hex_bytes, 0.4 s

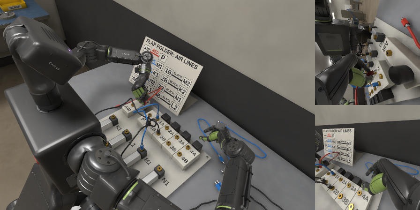R 232 668 498, -55 73 40, 59 0 81, 14, tips 15 27 124, 15 67 125, 6 44 74, -10 40 66, -22 39 60. L -25 716 726, 44 70 -56, 74 7 67, 2, tips 18 -34 124, 17 -57 125, 7 -45 63, -10 -43 56, -22 -42 51. Base. Camera 826, 4 71 70, 100 -6 0

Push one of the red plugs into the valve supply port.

7FC8007FE800800800DB380080080080080080080080080080080080080080080076A8069108E96D69D0FFF800800800800800800800800800800800800800800800800800800
